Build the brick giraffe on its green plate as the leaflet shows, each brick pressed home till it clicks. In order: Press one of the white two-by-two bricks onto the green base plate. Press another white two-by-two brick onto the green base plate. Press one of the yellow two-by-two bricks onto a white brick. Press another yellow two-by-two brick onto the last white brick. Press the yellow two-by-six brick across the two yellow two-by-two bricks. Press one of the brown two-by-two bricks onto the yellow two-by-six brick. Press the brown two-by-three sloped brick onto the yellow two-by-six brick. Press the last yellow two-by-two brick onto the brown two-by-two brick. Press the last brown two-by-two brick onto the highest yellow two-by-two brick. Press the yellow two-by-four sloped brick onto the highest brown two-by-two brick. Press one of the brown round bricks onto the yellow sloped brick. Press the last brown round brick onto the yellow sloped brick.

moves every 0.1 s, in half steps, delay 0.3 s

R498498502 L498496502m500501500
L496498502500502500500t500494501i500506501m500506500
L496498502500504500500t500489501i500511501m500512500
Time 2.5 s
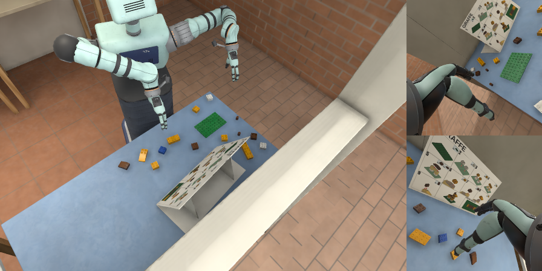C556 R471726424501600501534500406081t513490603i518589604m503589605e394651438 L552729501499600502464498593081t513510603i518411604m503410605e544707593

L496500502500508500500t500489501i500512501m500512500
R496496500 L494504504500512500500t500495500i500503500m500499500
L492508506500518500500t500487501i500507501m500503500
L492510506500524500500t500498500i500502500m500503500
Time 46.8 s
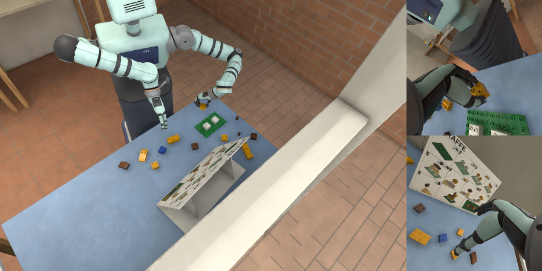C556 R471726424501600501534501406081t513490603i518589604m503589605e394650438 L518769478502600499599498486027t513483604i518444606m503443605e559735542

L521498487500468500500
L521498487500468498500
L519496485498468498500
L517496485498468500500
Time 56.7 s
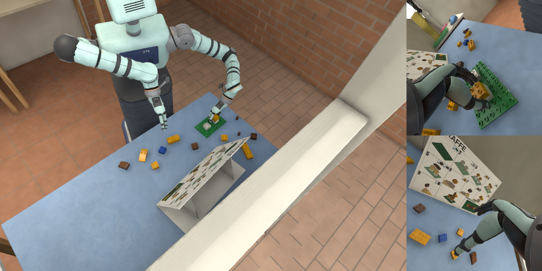C556 R471726424501600501534501406081t513490603i518589604m503589605e394650438 L535777466499600502570499572049t513492605i518431605m504430605e554744554

L502456494500506498500
L507460484500512500500
L511474472500520500500e510494450
L518488463500530500500
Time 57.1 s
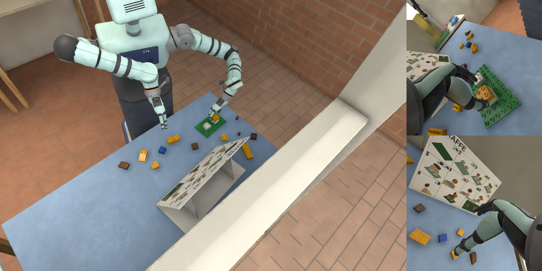C556 R471726424501600501534500406081t513490603i518589604m503589605e394650438 L535770465500600502571498570049t513492605i518431605m504430605e557739552

L518494457500534500500
L518494457498532498500
L518492459498532498500
L518492459498532498500
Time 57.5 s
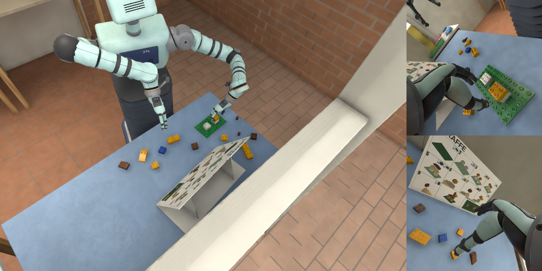C556 R471726424501600501534500406081t513490603i518589604m503589605e394651438 L539767457500600502584499554049t513492605i518431605m504430605e558738539

L516492459498532498500
L518494459498532498500
L518496459500532498500
L516500461500530498500
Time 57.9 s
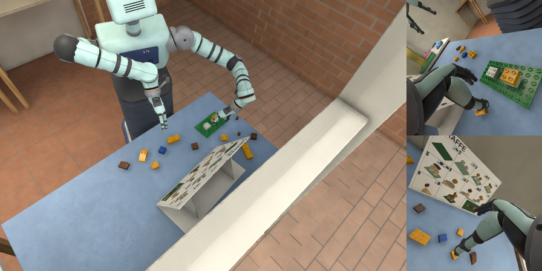C556 R471726424501600501534500406081t513490603i518589604m503589605e394650438 L543766448501600501595499532049t513492605i518431605m504430605e558736524

L511516470498522498500
L505532484498512498500
L500540494
L500538500
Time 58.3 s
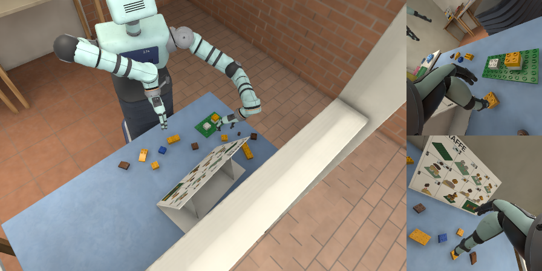C556 R471726424501600501534501406081t513490603i518589604m503589605e394650438 L547768439501600501599499510049t513492605i518431605m504430605e555733510

L498528502
L496516502
hold
hold
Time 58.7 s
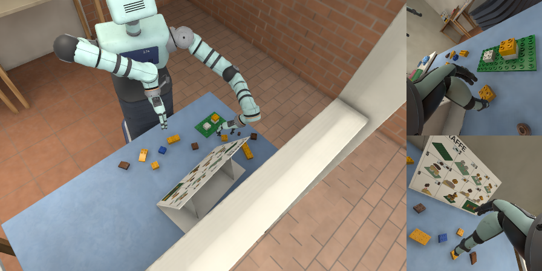C556 R471726424501600501534500406081t513490603i518589604m503589605e394650438 L547777438501600500600498508049t513492605i518431605m504430605e552737508

hold
L498500502
L498504502
L498508502500502500500
L498512502
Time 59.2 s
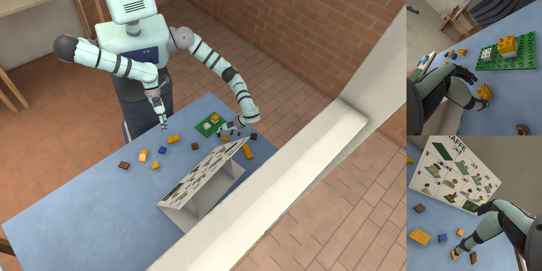C556 R471726424501600501534501406081t513490603i518589604m503589605e394650438 L547778438502600500600498509049t513492605i518431605m504430605e552738508

L498514502
L498512500
L498508500
L498504502
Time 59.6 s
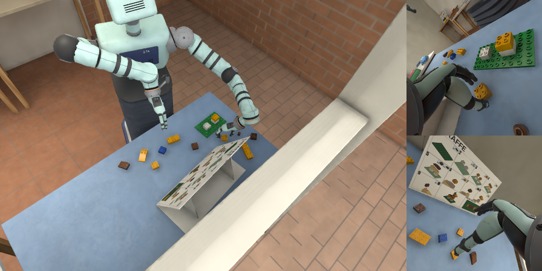C556 R471726424501600501534501406081t513490603i518589604m503589605e394650438 L547781438502600500600498508049t513492605i518431605m504430605e551739508

L498500502
hold
hold
Lt500494500i500505500m500505500
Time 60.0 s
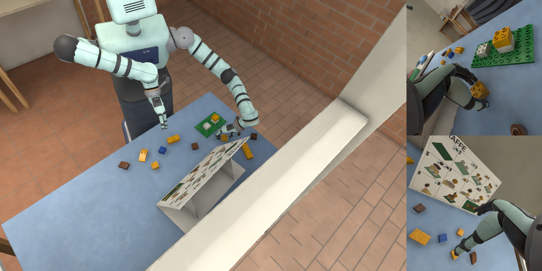C556 R471726424501600501534501406081t513490603i518589604m503589605e394650438 L547783438502600500600498508049t513492605i518431605m504430605e550740507

hold
Li500505500m500505500
Lt499495500i500505500m500505500
Li500505500m500505500
Lt500496500i500505500m500505500
Lt500495500i500505500m500505500
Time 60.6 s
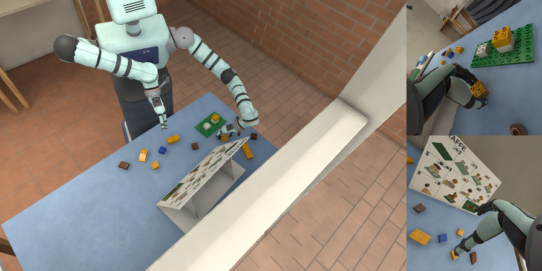C556 R471726424501600501534501406081t513490603i518589604m503589605e394650438 L547783438502600500600498508038t513486605i518436605m504435605e550740507

Lt500495500i500505500m500505500
Lt500499500i500501500m500501500
Lt501493498i499504499m500502499
Lt501486497i499507498m500504498
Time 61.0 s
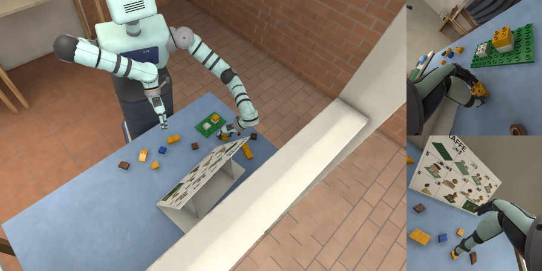C556 R471726424501600501534501406081t513490603i518589604m503589605e394650438 L547783438502600500600498508029t513483605i518442606m504441606e550740507

Lt501482495i499510497m500506498
Li500510497
L498494502t501483496i500511497m500506498
L498488502
L498476502
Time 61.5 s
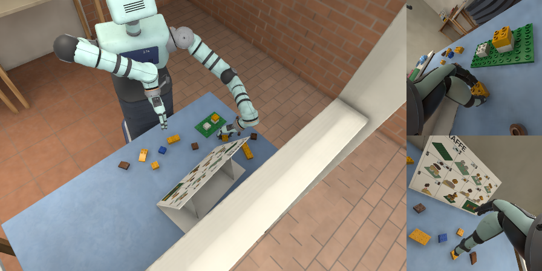C556 R471726424501600501534501406081t513490603i518589604m503589605e394650438 L547783438502600500600498508027t513481604i518442605m504441605e550740507

L498462502
L496450502
L496440502500498500500
L490446508500492500500
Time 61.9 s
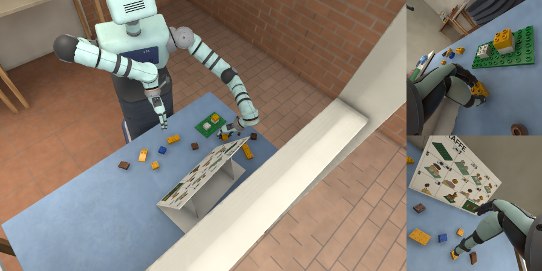C556 R471726424501600501534501406081t513490603i518589604m503589605e394650438 L547780438502600500600498508027t513481604i518442605m504441605e552738508

L477462515500482500500e511502526
L467480523500474500500
L463492527500470502500
L461496526500470502500
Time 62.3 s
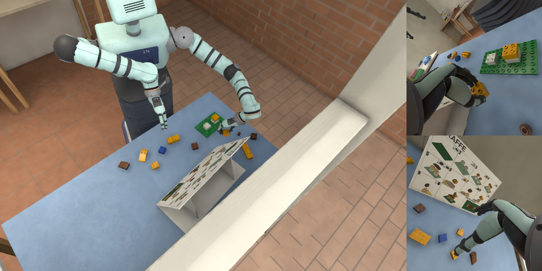C556 R471726424501600501534501406081t513490603i518589604m503589605e394650438 L546769439502600500599498512027t513481604i518442605m504441605e555735512

L461496526500468502500
L461498528500468502500
L461498528500468500500
L461498526500468500500
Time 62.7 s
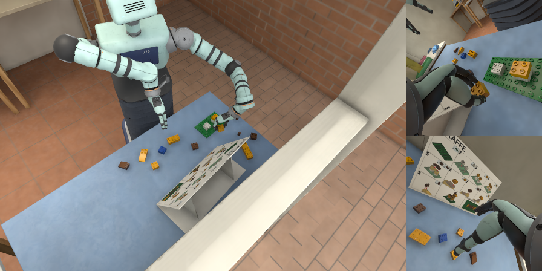C556 R471726424501600501534501406081t513490603i518589604m503589605e394651438 L538768444502600501594498535027t513481604i518442605m504441605e557738523

L461498526500468502500
L463502527500470502500
L467506523500476502500e491518530
L475514515500482502500
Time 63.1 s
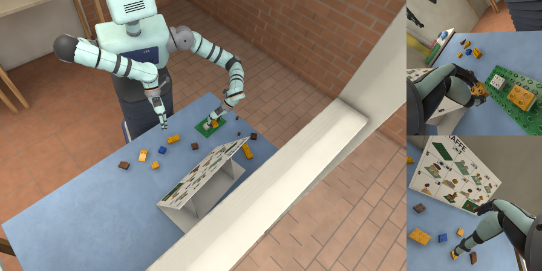C556 R471726424501600501534501406081t513490603i518589604m503589605e394651438 L530768450502600501582498557027t513481604i518442605m504441605e557740534

L486522509500490500500
L492524506500496500500
L496518502
L498508502
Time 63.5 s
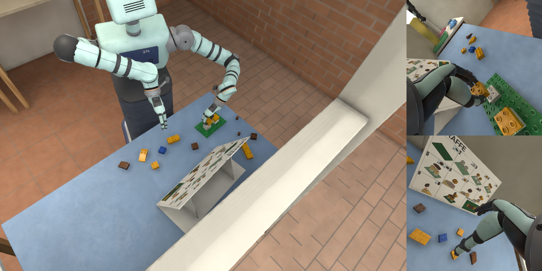C556 R471726424501600501534501406081t513490603i518589604m503589605e394651438 L525771454501600501571499570027t513481604i518442605m504441605e555744540

L498500502
hold
hold
L498498502500498500500
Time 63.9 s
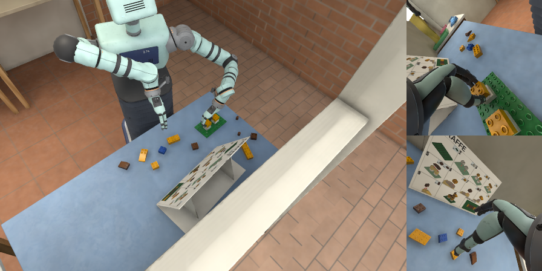C556 R471726424501600501534501406081t513490603i518589604m503589605e394650438 L524775455501600501571499571027t513481604i518442605m504441605e554746541

L498500504
L496500504500498500500
L496500502
hold
L498500502
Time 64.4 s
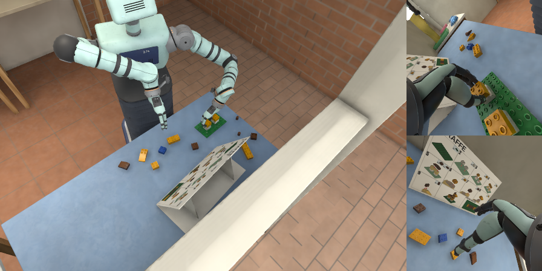C556 R471726424501600501534501406081t513490603i518589604m503589605e394650438 L524775455501600501570499572027t513481604i518442605m504441605e554746541

hold
hold
hold
L498496500500500502500
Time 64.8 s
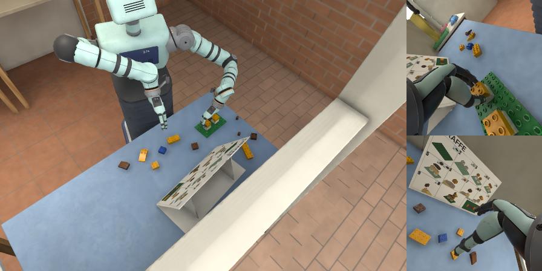C556 R471726424501600501534501406081t513490603i518589604m503589605e394651438 L524776455500600501569499572027t513481604i518442605m504441605e554746542

L498496500500498502500
hold
L498498502
hold
L498500500
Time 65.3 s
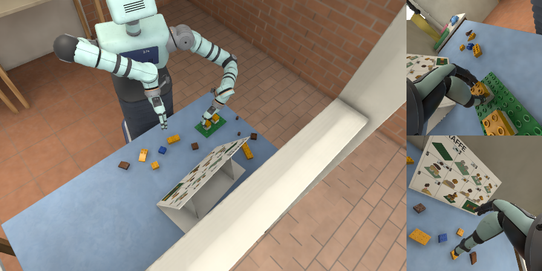C556 R471726424501600501534501406081t513490603i518589604m503589605e394651438 L524776455499600501569500572027t513481604i518442605m504441605e554746542

hold
L498500502
hold
hold
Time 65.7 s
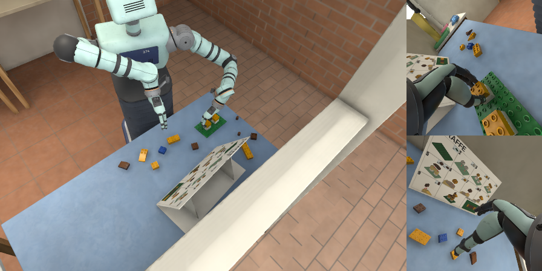C556 R471726424501600501534500406081t513490603i518589604m503589605e394650438 L524776455499600501569500572027t513481604i518442605m504441605e554747542

hold
L498502500
L498504500
L498506502
L498508502
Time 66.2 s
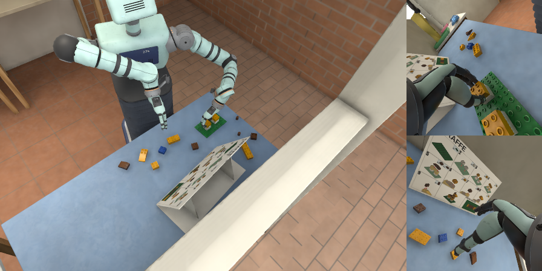C556 R471726424501600501534501406081t513490603i518589604m503589605e394651438 L524777455499600501569500573027t513481604i518442605m504442605e554747542

L500510500
L500510500
L498510502
L498510502
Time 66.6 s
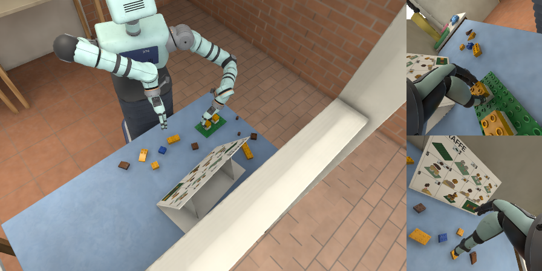C556 R470726424501600501534500406081t513490603i518589604m503589605e395651438 L524777455499600501569500573026t513481604i518442605m504442605e553747542

L498510502
hold
hold
L500508502
L500504502
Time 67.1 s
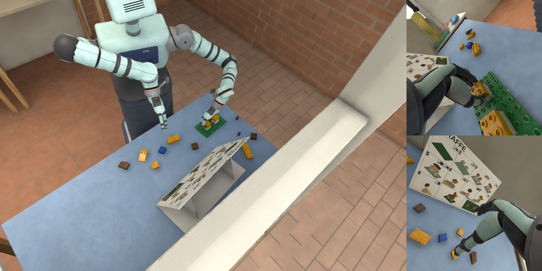C556 R470726424501600501534501406081t513490603i518589604m503589605e395651438 L524778455499600501569500573026t512481604i518443605m504442605e553747542

L498500502
L498498502
L498494502
L498492502
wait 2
